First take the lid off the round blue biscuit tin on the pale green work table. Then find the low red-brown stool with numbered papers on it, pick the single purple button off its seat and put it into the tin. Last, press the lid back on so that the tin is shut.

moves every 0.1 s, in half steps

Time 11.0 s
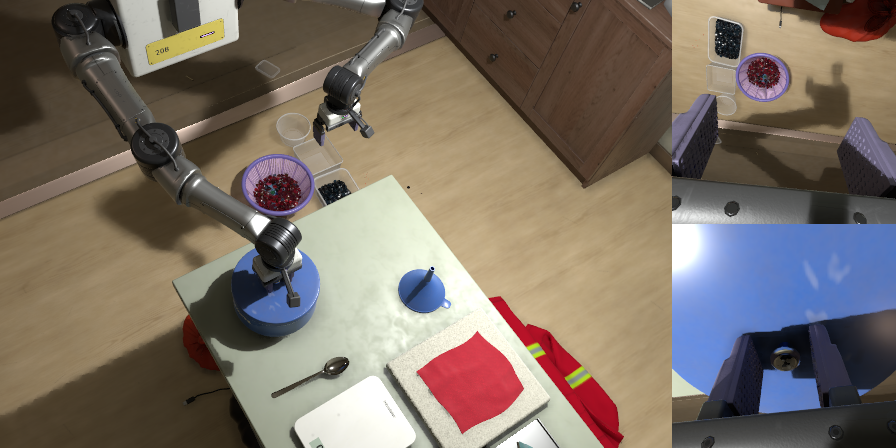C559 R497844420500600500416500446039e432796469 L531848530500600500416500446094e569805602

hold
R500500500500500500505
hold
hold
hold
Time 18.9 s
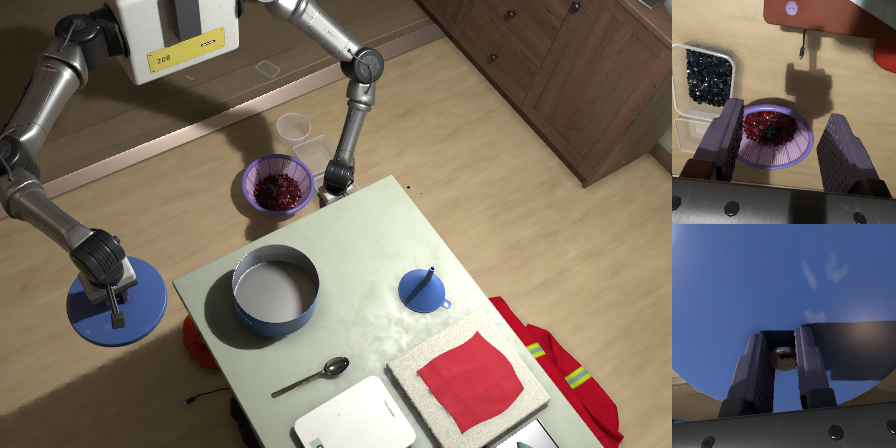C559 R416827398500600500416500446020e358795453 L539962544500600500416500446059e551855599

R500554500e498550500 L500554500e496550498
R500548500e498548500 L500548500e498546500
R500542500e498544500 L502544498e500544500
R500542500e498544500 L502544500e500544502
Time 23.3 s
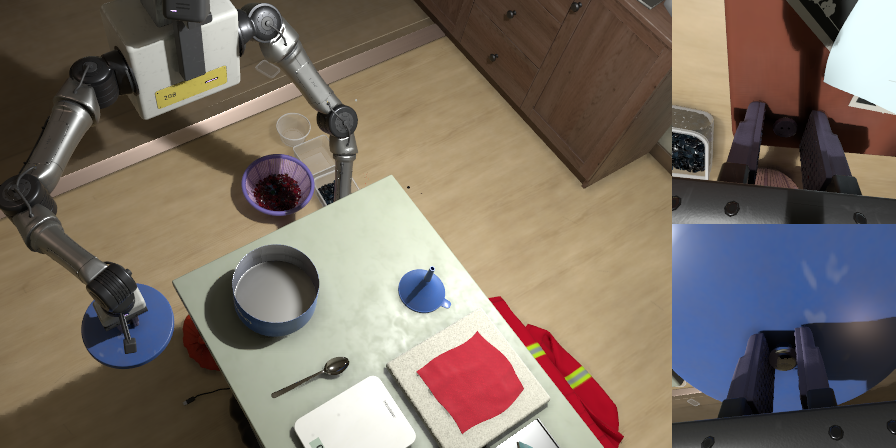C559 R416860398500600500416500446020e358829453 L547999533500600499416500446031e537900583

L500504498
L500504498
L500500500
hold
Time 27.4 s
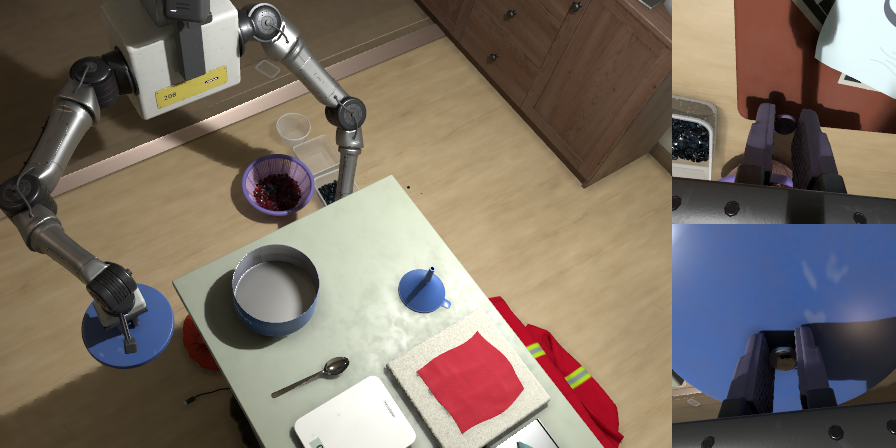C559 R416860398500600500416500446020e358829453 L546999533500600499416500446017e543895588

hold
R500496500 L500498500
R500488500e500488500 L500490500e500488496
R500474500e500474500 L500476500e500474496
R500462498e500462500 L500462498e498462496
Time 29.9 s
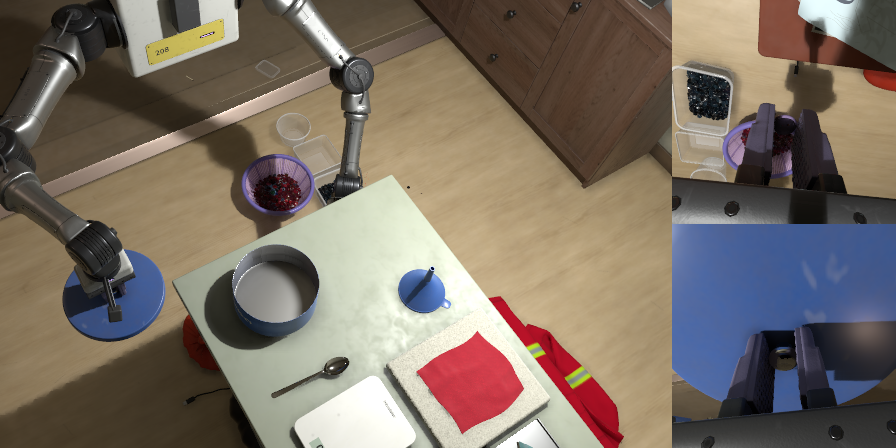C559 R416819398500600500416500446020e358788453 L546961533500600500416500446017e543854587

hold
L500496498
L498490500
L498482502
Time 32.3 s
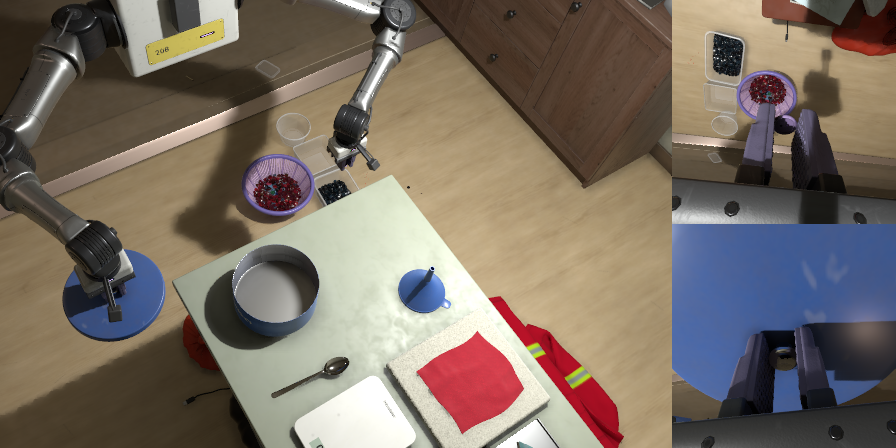C559 R416818398500600500416500446020e358788453 L540881531500600499415499448017e567816606

L487404485496508498500e512460491
L483406481498508498500
L479408477498510498500
L473410471496510500500
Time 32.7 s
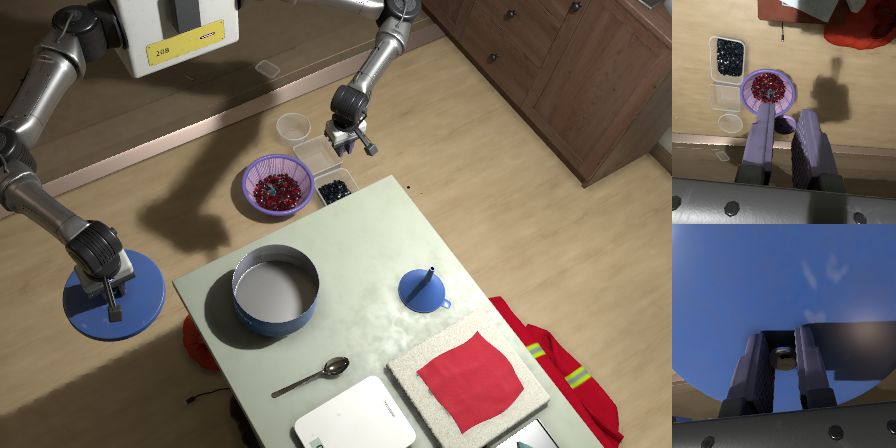C559 R416818398500600500416500446020e358788453 L536861527501600496412499453017e569809603

L470418463496508500500
L468426451496508498500
L463436438496510498500
R500498498 L463446428496510498500
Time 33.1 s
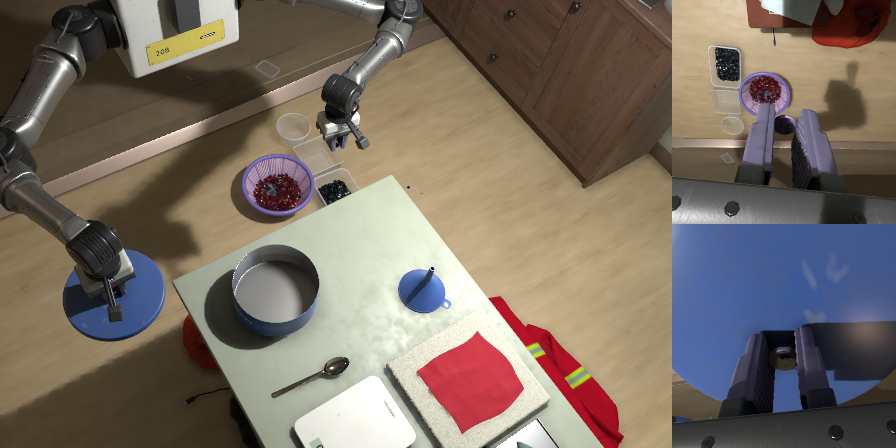C559 R416818398500600500416500446020e358788453 L530846518502600493409499459017e569804592

L462452424496508500500e482478417
L462456422496508498500
L460462418496508498500
L460470416496510498500
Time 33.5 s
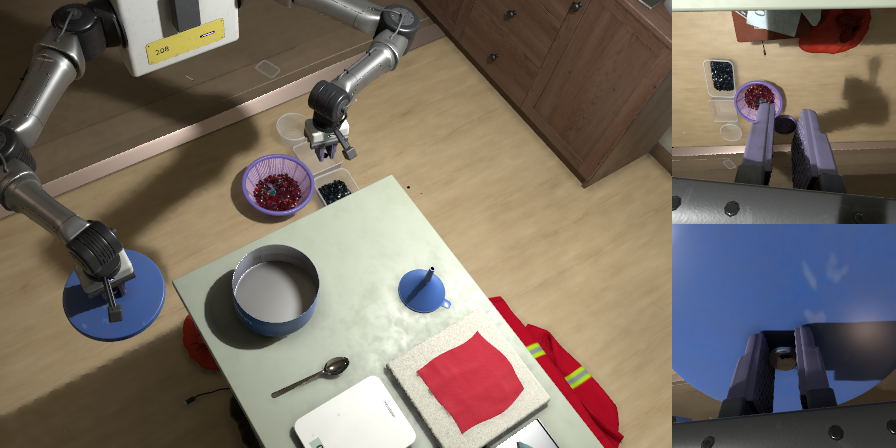C559 R416818398500600500416500446020e358788453 L522837502502600491406499465017e564801575

L462474414496510498500
L462480412494508498500
L462486410494508498500
L464492410494510498500
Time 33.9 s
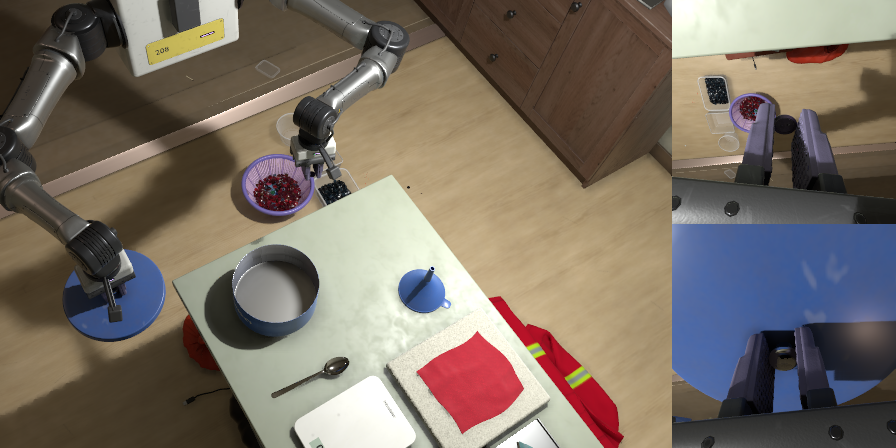C559 R416818398500600500416500446020e358788453 L514832484502599488404499471017e556799558

L466498407496510498500
L468502409496508498500
L468504409494508498500e443490435
L468506411494510498500
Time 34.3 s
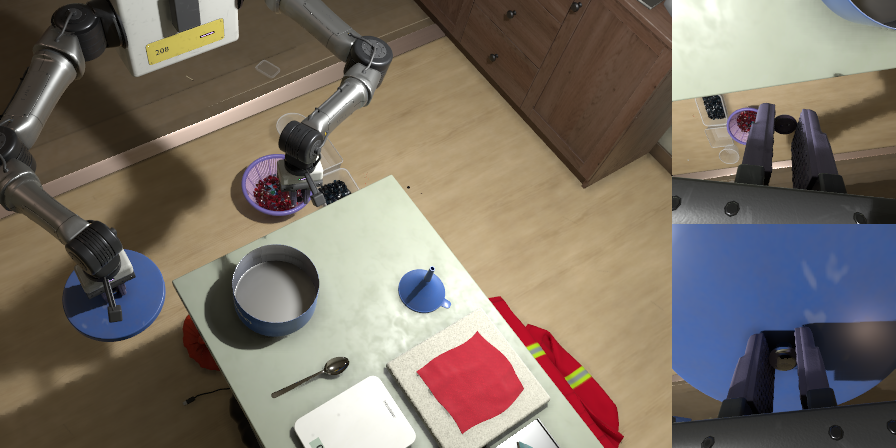C559 R416818398500600500416500446020e358788453 L507832465502599485403499477017e544798543

L468506411494510498500
L470508415496508498500
L474510421496506498500
L479512431496506498500
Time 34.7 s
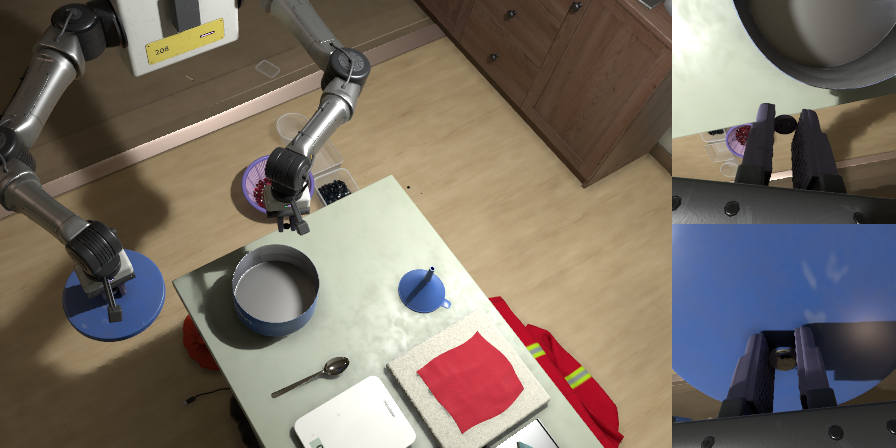C559 R416818398500600500416500446020e358787453 L501834448502599483401499483017e530796531

L483512437496506498500
L485512445496506500500
L488512453496504500500
L490510462496504498500
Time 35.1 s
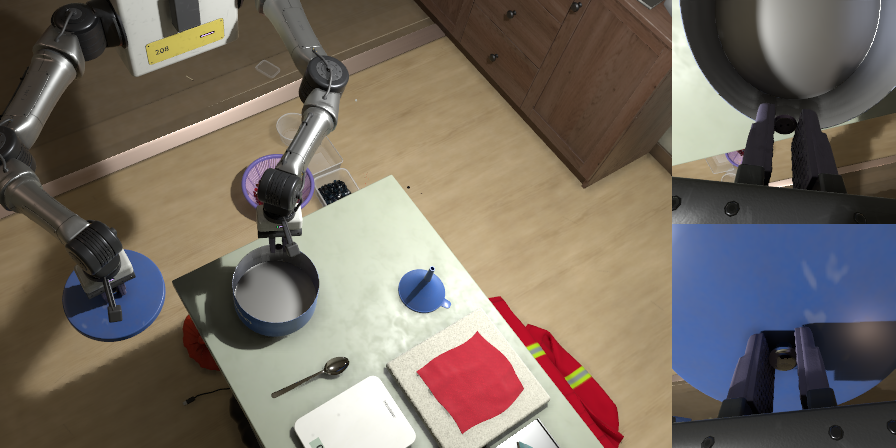C559 R416818398500600500416500446020e358787453 L497836436501598481401499487017e518796524

L493508470
L495506480
L498504490
L500502496
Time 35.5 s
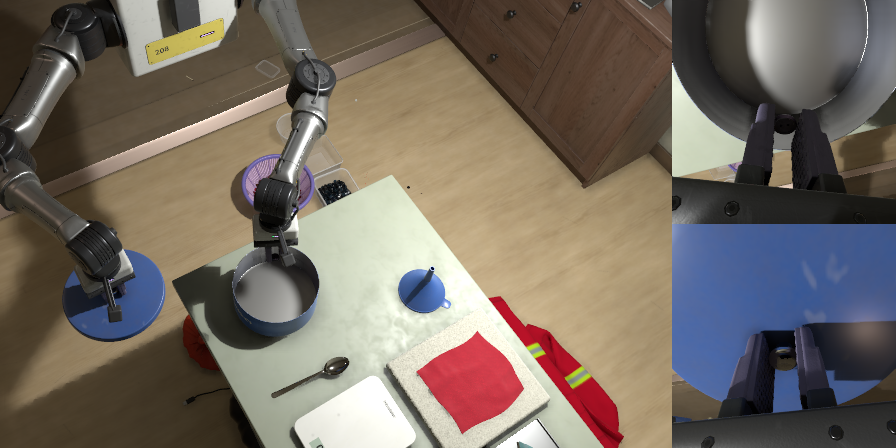C559 R416818398500600500416500446020e358787453 L496837432502598480401500488017e512796521

hold
hold
hold
L500502500
L500506498
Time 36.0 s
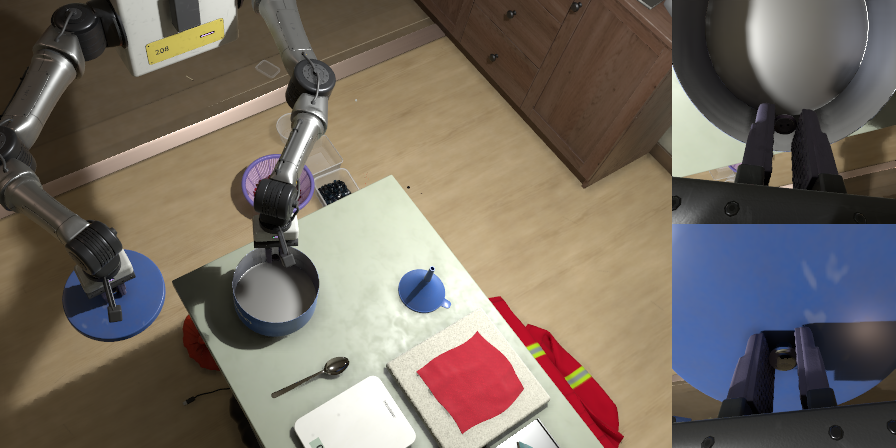C559 R416818398500600500416500446020e358787453 L496838432502598480401500488017e511796521

L500510498
L498512500
L498512500
L500512500
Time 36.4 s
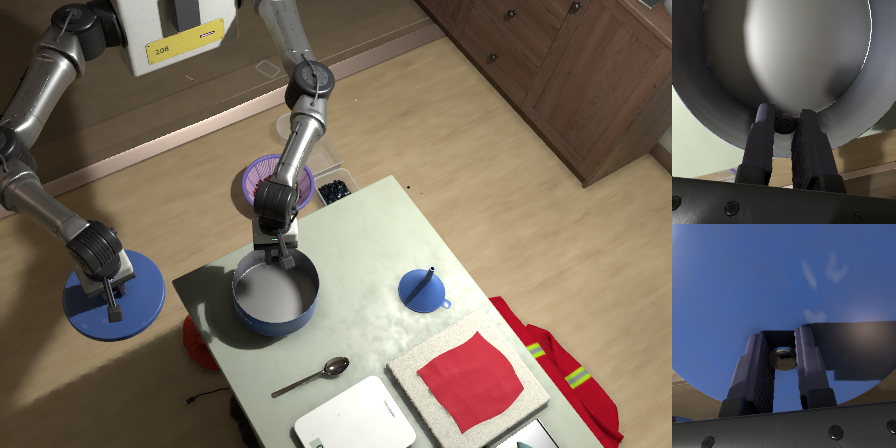C559 R416818398500600500416500446020e358787453 L496840432502598480401500488017e511797521

L502512500
L500512500
L500512498
L498512498
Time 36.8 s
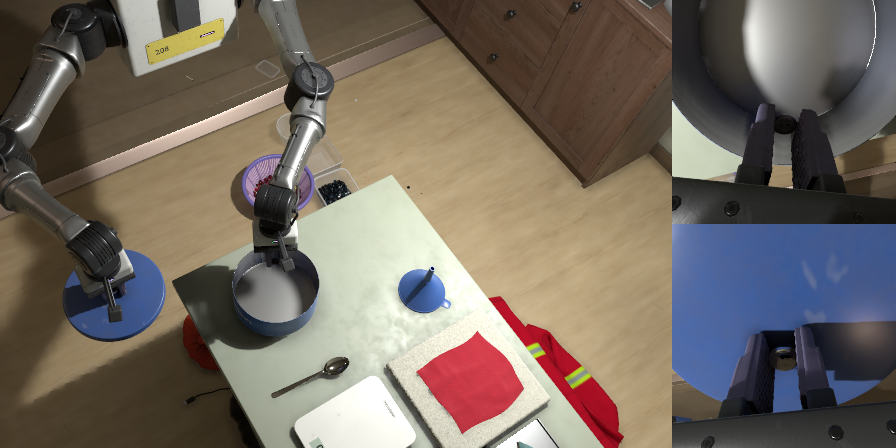C559 R416818398500600500416500446020e358787453 L496843431502598480401500488017e511799521

L498512498
L498512500
L500512500
L502512498
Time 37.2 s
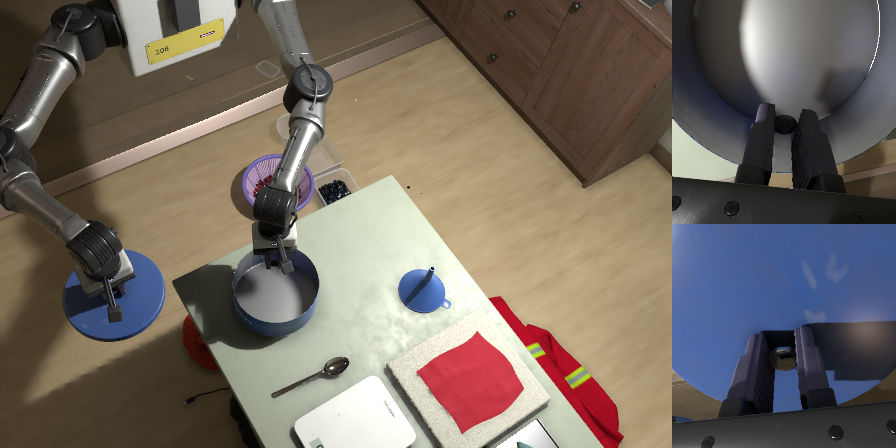C559 R416818398500600500416500446020e358787453 L496845431502598480401500488017e510800521

L502512498
L500512498
L500512498
L500512500
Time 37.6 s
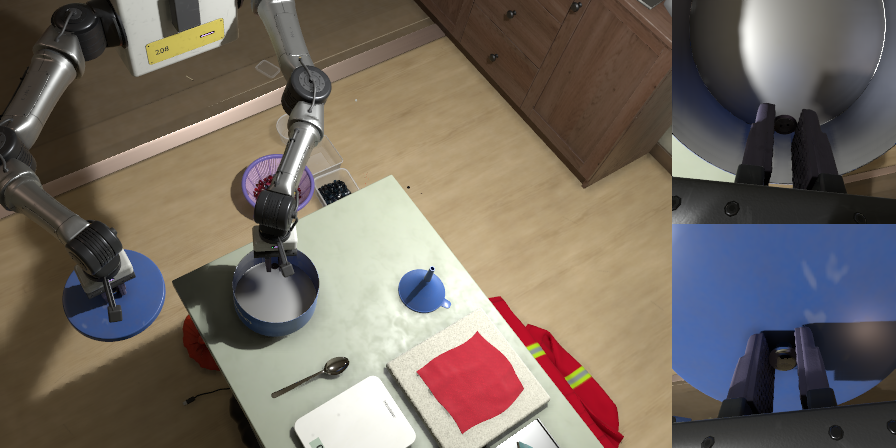C559 R416818398500600500416500446020e358787453 L496848431502598480401500488017e509801521

L500512500
L502512500
L500512498
L500512498
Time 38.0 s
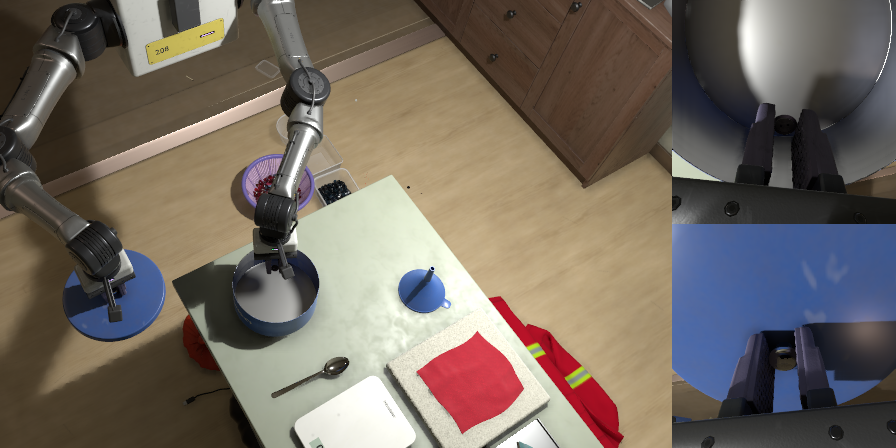C559 R416818398500600500416500446020e358787453 L496850431502598480401500488017e509803521

L500512500
L502512500
L502512500
L500512500
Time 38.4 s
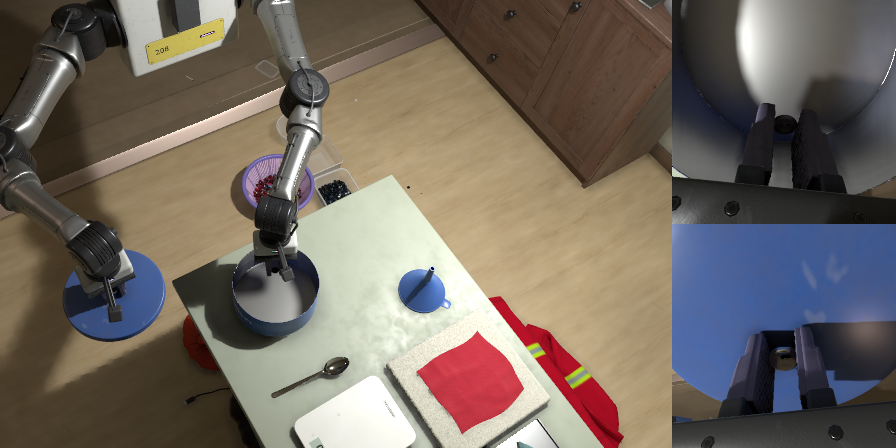C559 R416818398500600500416500446020e358787453 L496853431502598480401500488017e508804521

L500512500
L500510498
L500510498
L500508498
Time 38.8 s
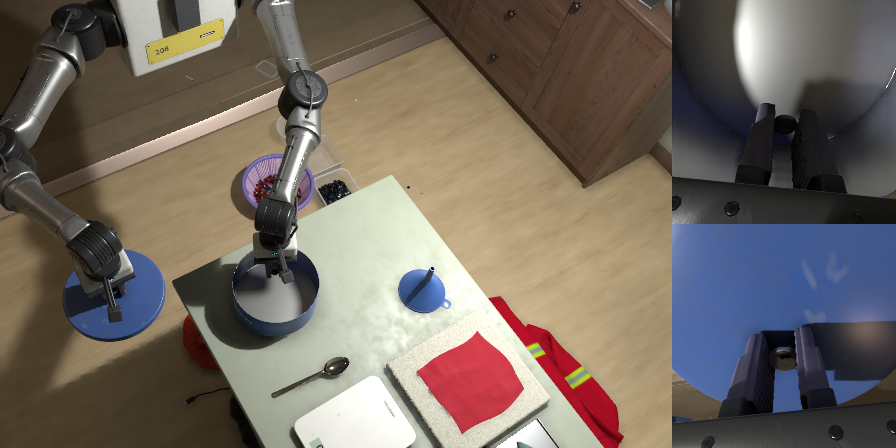C559 R416818398500600500416500446020e358787453 L496855431502598480401500488017e507805521

hold
hold
L498500500
hold
L500500500500500500515
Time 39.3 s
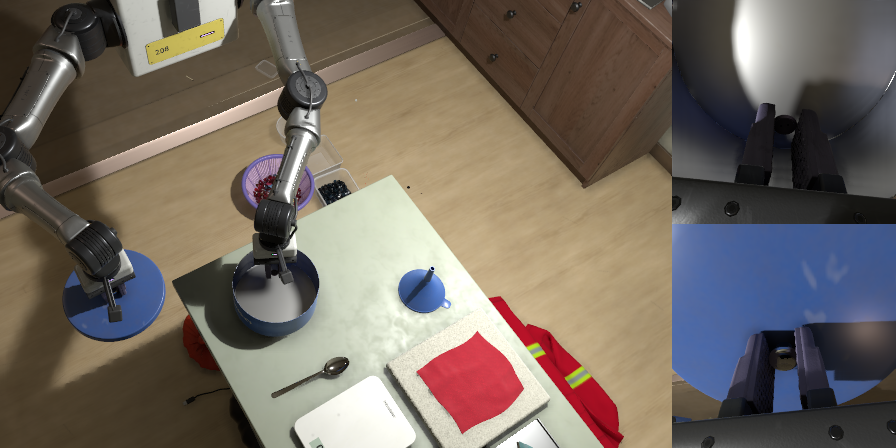C559 R416818398500600500416500446020e358787453 L496855431502598480401500488017e507805521

hold
hold
hold
hold
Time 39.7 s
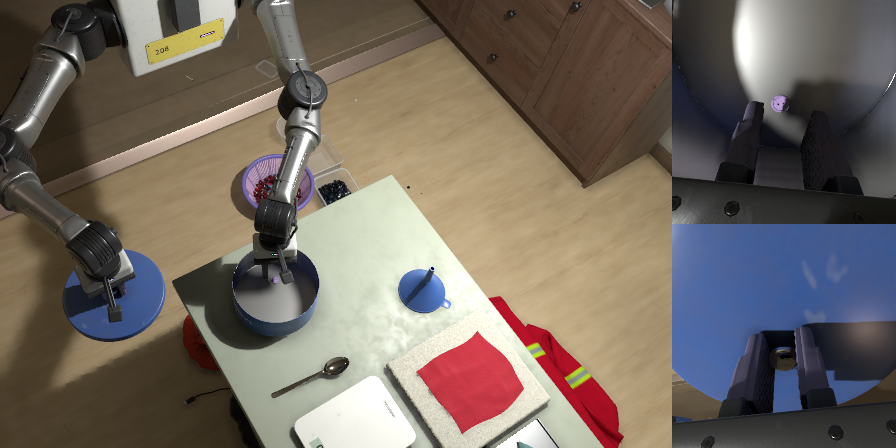C559 R416818398500600500416500446020e358787453 L496855431502598480401500488032e507805521

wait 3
L500490502
L498480502
L498466504e518478501
L498458506
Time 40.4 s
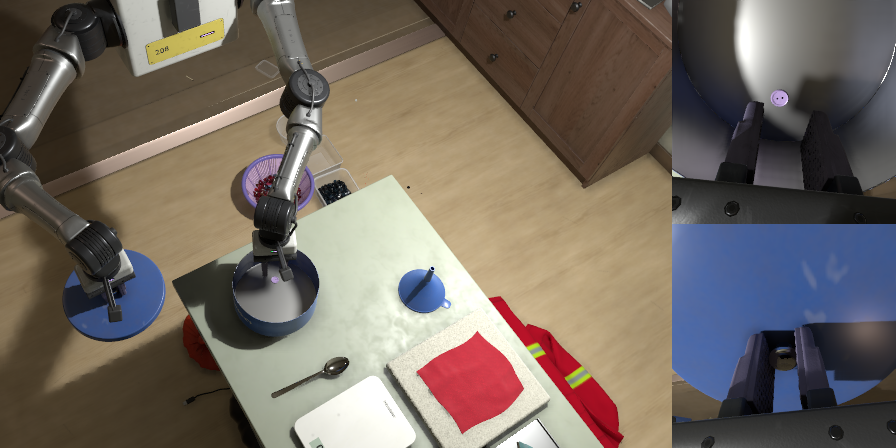C559 R416818398500600500416500446020e358788453 L496852431502598480401500488032e509803521

L500450506
L498448506
L500452506
L502456506
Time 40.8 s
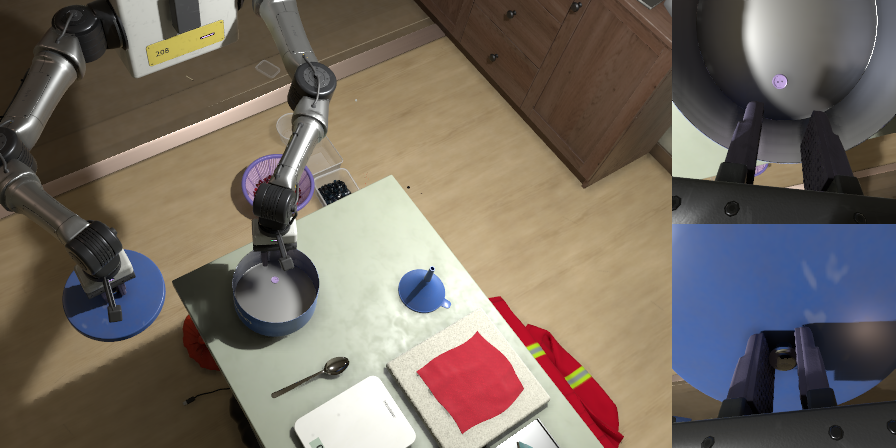C559 R416818398500600500416500446020e359788453 L496841433502598480401500488032e513798522

L500462504
L498474502
L498486500
hold
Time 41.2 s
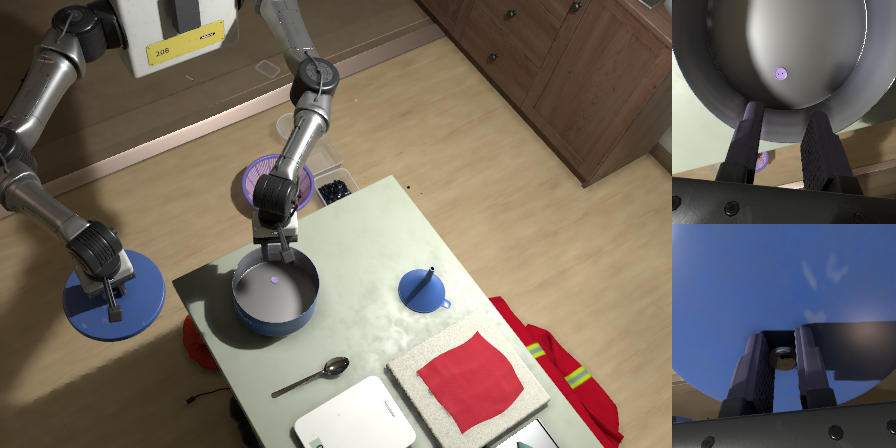C559 R416818398500600500416500446020e359788453 L496836433502598480401500488032e514795522

hold
hold
L500496504504500500503
L500490508508500502509
L501484512512500501500
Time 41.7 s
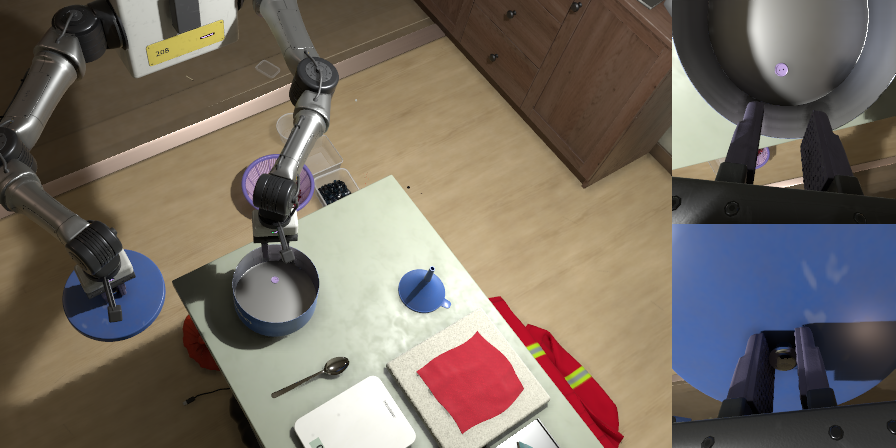C559 R416818398500600500416500446020e359788453 L496835434502598482401500488032e513795521

L501480516514498501514
L501478518516498503500
L503478520516498503506
L503478520516498503500
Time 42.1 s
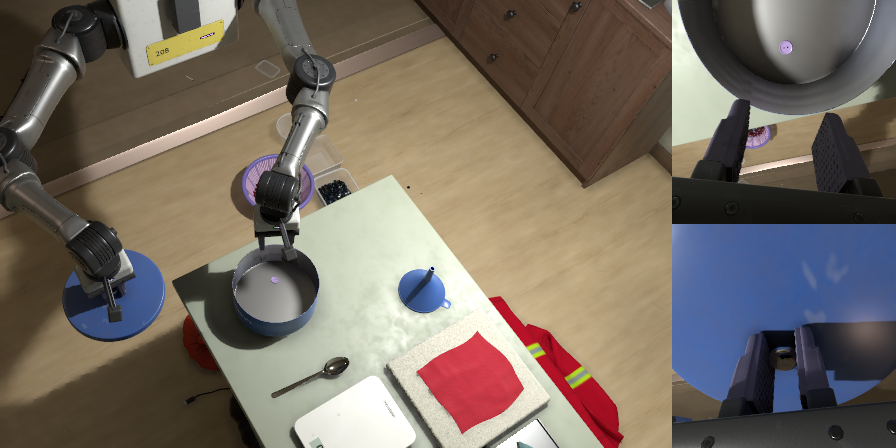C559 R416818398500600500416500446020e359788453 L496830438500600493401499487052e511792521

L501480518516498501503
L501482514514498501500
L498486510510498502500
L500492506
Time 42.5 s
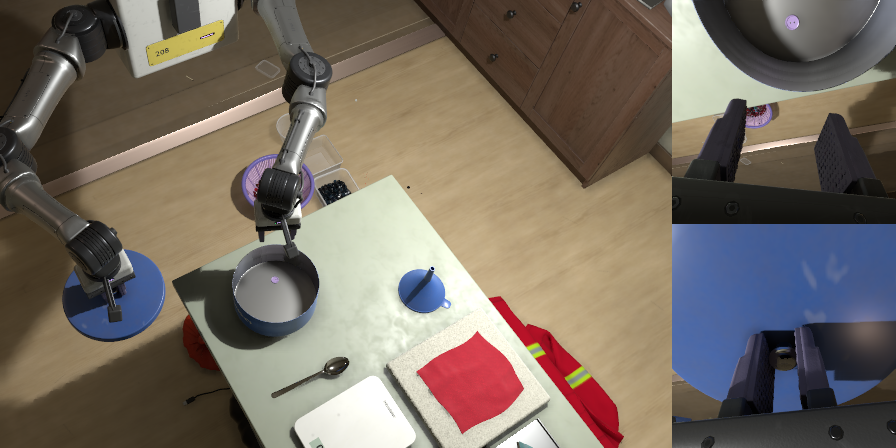C559 R416818398500600500416500446020e359788453 L496827441499600502401499486055e509789520

L500498502502500500500
hold
L500500500
hold
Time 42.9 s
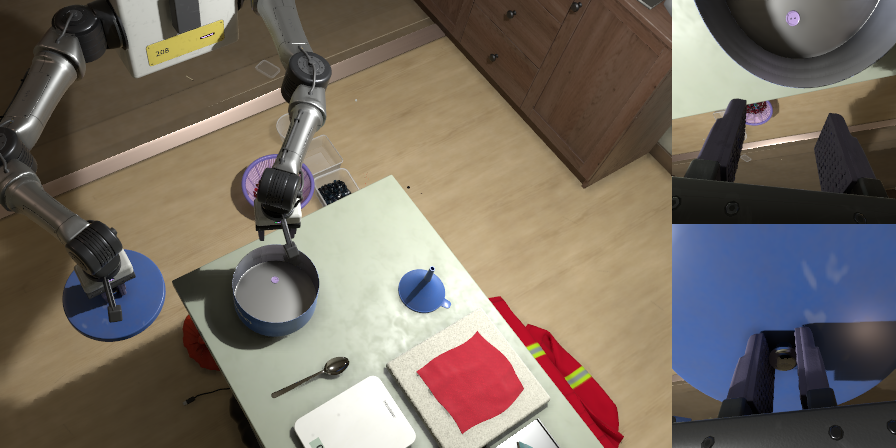C559 R416818398500600500416500446020e359788453 L496826441499600503401499486055e509789520

hold
R506500502 L502500504
R512500503 L502500508498502500505
R524500507 L507500516498506500500
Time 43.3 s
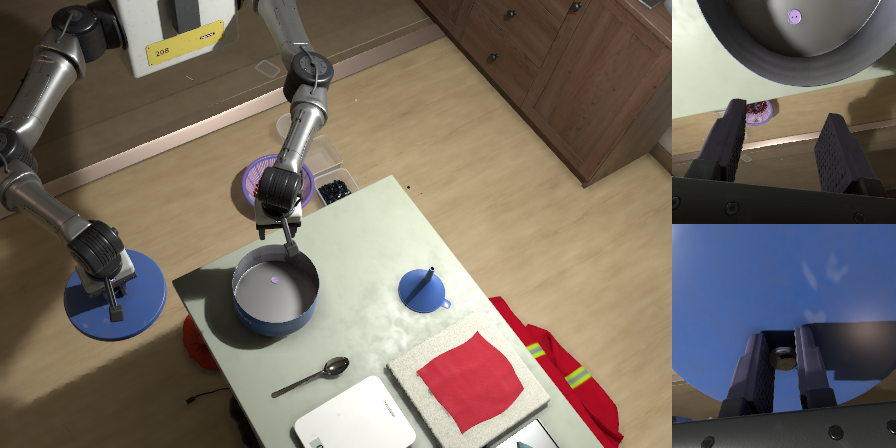C559 R417818398500600500416500447020e359788453 L496826442499600503401499486055e511790520

R536502508 L511502522496508500500
R551504512 L515502529494510500500e561506527
R561506515 L518500537492512502505
R569508517 L520498543492512502500
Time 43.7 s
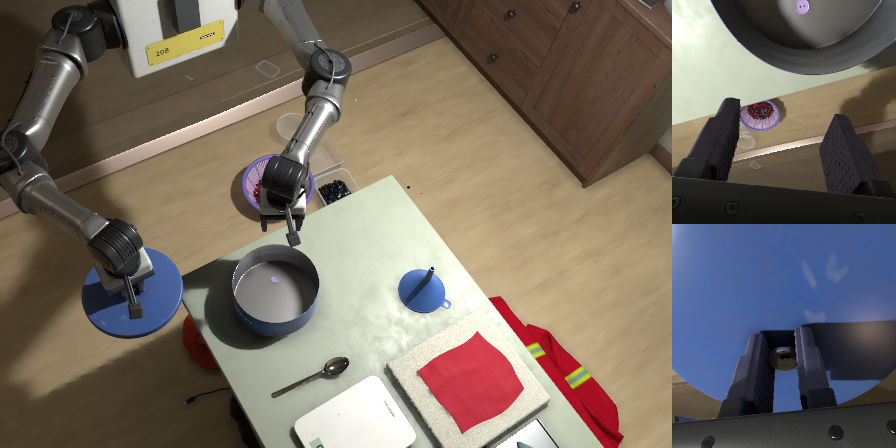C559 R426819401500600500416500446020e365788452 L499827448499600499400499493064e522791526

R571510517 L520500545492514502504
R571510515 L518500545492514500500
R571510517 L518500545492514502504
R573510517 L518500543492514502500
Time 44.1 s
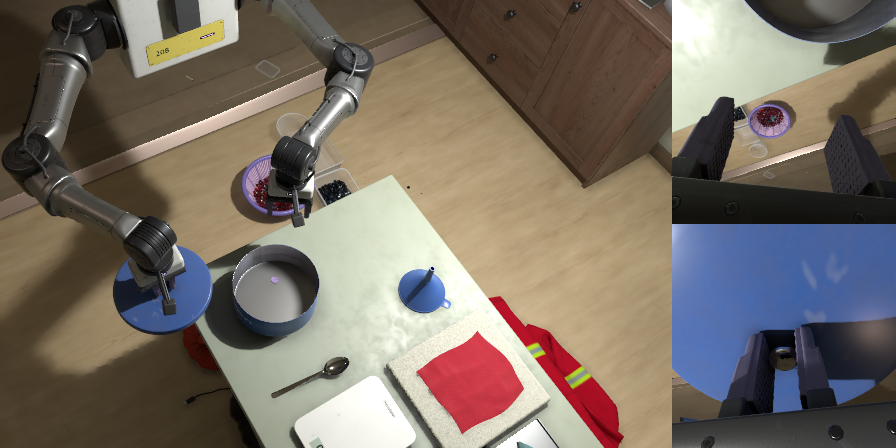C559 R441821404500600500416500446020e376789451 L503826457497600493400498503072e535794534

R573510519 L520502543492514502503
R573510519 L518502543492516500500
R569510517 L518502543492516500503
R569510517 L520504543492514502500
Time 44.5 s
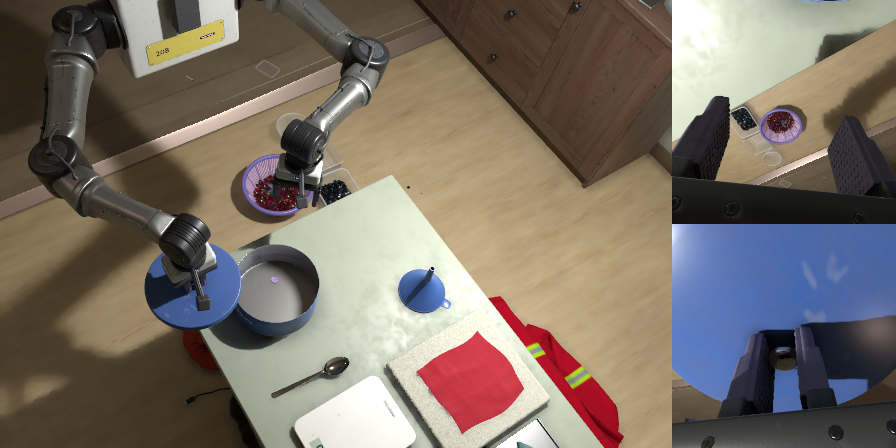C559 R456824408500600500416500446020e389790452 L507827466496599487401498514078e545797543

R571510519 L522506543492514502504
R573512523 L522508545492514502500
R573514523 L520510545492514500503e536506550
R571516523 L520512543492514500500
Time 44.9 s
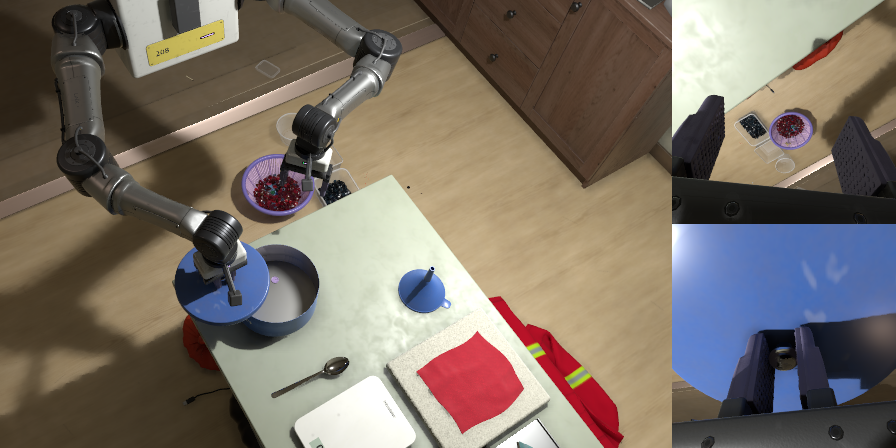C559 R471826412500600500416500446020e402790454 L511828475493598482403498524085e553799553

R571516521 L518512541492516500504
R569520519 L518516541492514502500
R567520519 L518514543492514502503
R565522517 L520514541492514502500
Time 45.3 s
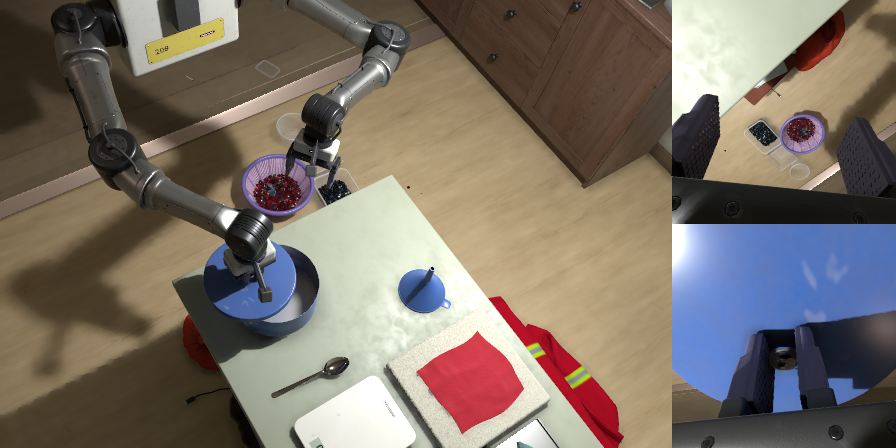C559 R485830416500600500416500447020e416790459 L515831484490597476406499534092e559802564

R559524517 L518512537492514500500
R549524514 L515512531494510500500
R537524510 L511510526496508500500
R524518505 L507508516498506502500
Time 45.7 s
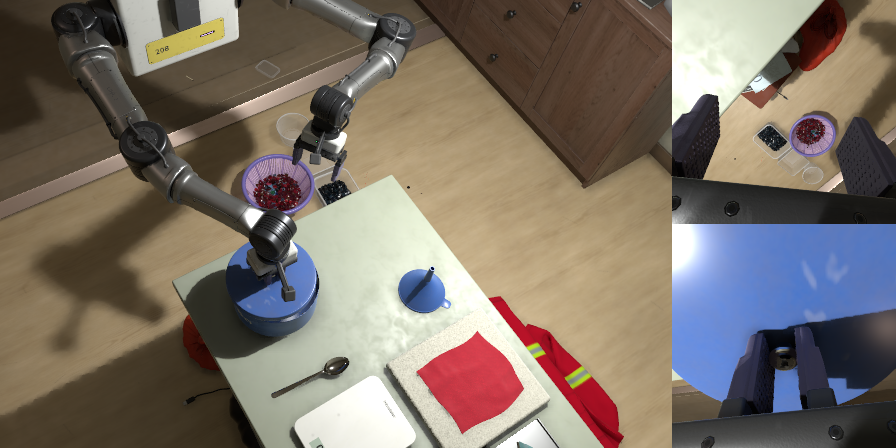C559 R495835419500600500416500446020e429792466 L518834491488596473409500542092e563804573

R514510501 L504504510498504502500
R508502500
hold
hold
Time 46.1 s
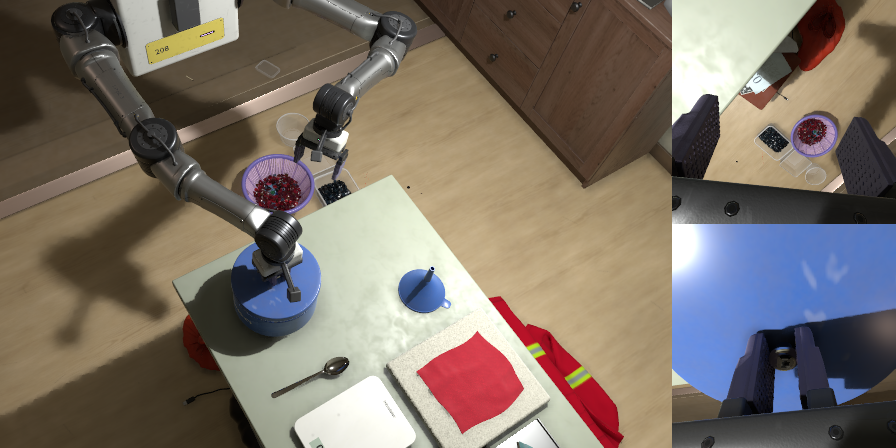C559 R497837419500600500416500446020e432792468 L519834492486595472410500543092e564805575

hold
R498502500
R496506500
R496510500
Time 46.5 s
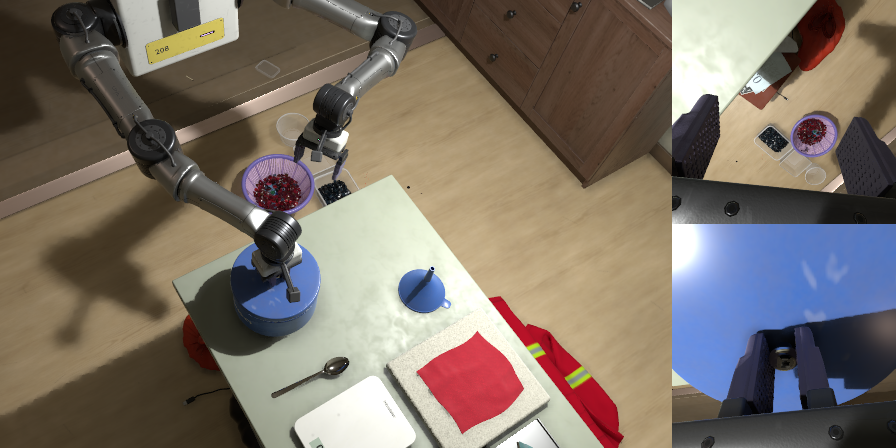C559 R497838419500600500416500446020e431792468 L519834492486595472410500543092e564805575

R498508500
R500506500
R500506498
R500506500
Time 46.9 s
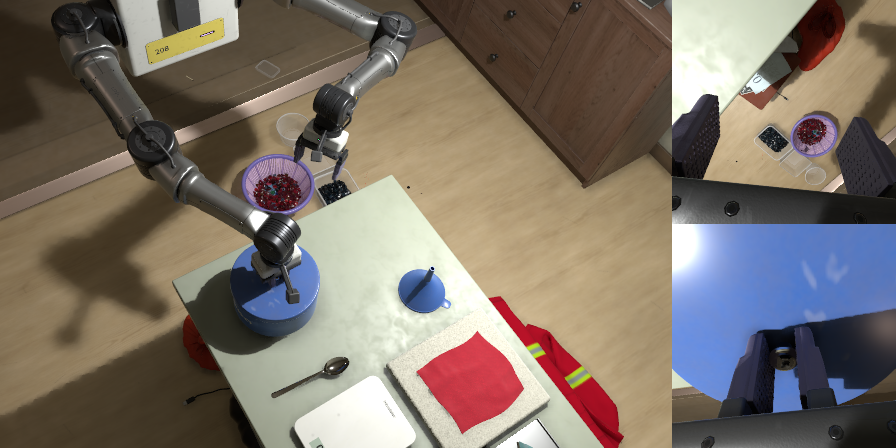C559 R497839419500600500416500446020e431793468 L519834492487595472410500543092e564805575

R500506500
hold
hold
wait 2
R502500502
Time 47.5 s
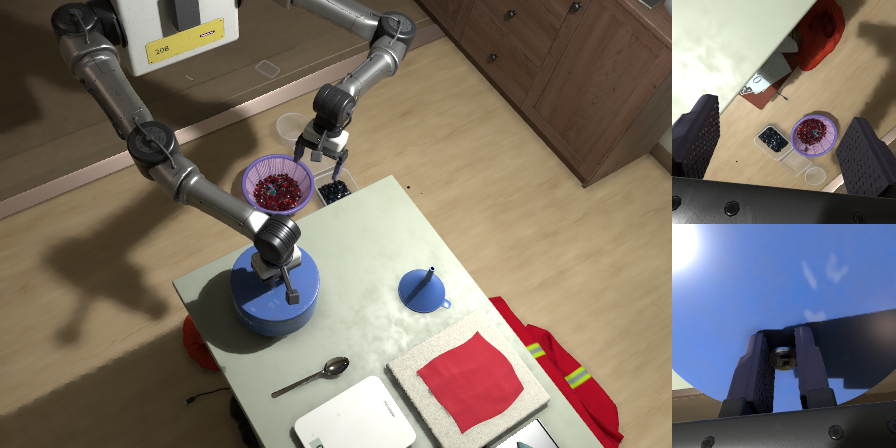C559 R497840419500600500416500446020e431794468 L519834492486595472410500543092e564805575

R504502502
hold
R500504500
R500504500
